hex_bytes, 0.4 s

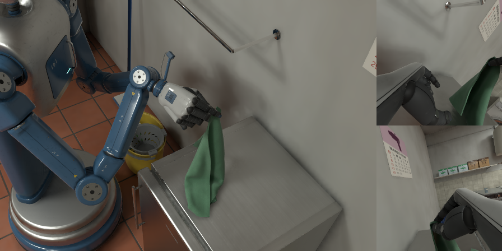R 137 1017 952, 86 52 -3, 23 -42 -88, 0, tips 21 53 177, 25 73 178, 9 64 89, -15 61 80, -31 59 72. L 84 1212 1089, 34 35 -87, -94 10 -33, 52, tips 21 -16 177, 22 -117 178, 9 -62 106, -14 -57 94, -30 -55 84. Camera 2176, 3 75 66, 100 -4 0

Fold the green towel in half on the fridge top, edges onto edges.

8867B18A2A7095C698FFF8008008008008008008008008008008008008008008007D67D17818008008009D9800800800800800800800800800800800800800800800
